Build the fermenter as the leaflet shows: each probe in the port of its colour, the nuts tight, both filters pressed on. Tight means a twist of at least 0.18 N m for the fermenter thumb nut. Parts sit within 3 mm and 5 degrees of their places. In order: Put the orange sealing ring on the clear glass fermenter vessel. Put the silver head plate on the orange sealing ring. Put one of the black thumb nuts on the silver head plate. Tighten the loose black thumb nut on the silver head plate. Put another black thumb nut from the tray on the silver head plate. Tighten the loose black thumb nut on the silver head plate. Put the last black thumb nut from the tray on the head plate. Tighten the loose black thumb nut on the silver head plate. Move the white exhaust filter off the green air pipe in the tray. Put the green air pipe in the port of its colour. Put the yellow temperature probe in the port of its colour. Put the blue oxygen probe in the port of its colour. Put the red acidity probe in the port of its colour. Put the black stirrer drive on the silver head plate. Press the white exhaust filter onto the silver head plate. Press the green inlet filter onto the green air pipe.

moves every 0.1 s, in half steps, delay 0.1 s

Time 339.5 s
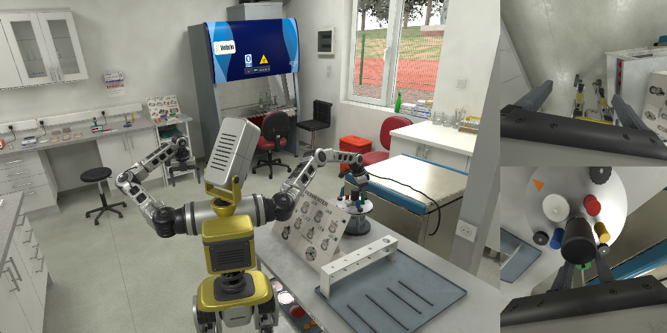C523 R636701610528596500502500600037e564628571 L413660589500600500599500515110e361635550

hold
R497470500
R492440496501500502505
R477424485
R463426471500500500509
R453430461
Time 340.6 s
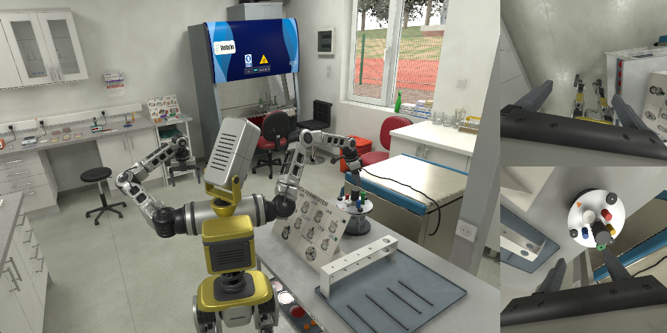C523 R619673596527596500502499600067e543599560 L413660589500600500599500515110e361635550

R474474478
R490490490
hold
hold
hold
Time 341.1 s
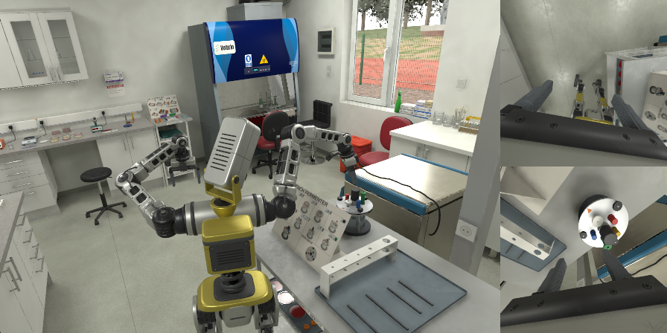C523 R615668592527596500502500600067e539596558 L413660589500600500599500515110e361635550

hold
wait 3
R498502501
hold
hold
hold
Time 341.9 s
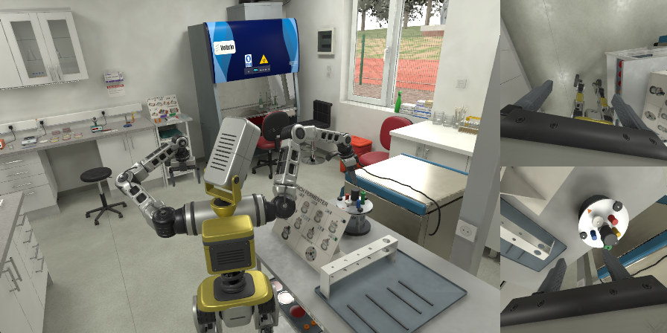C523 R615669592527596500502500600067e539596558 L413660589500600500599500515110e361635550

hold
hold
hold
hold
hold
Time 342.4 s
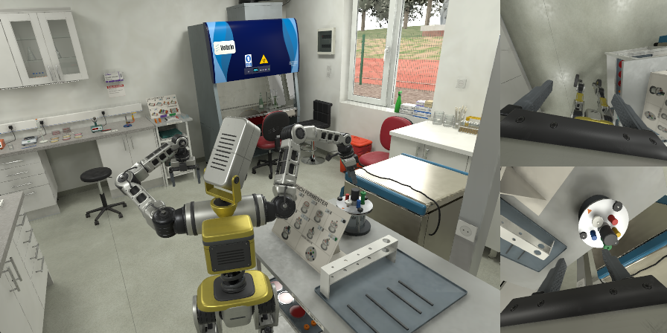C523 R615669592527596500502500600067e539596558 L413660589500600500599500515110e361635550

hold
hold
hold
hold
hold
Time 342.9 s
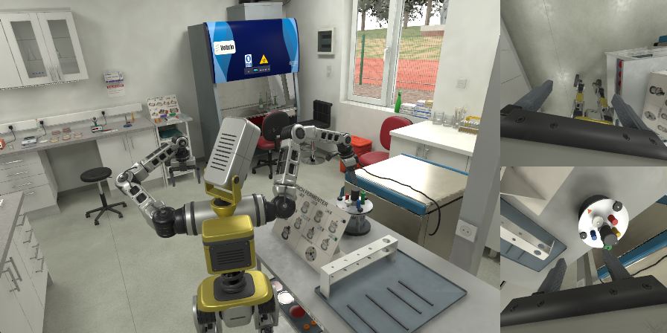C523 R615669592527596500502500600067e539596558 L413660589500600500599500515110e361635550

done
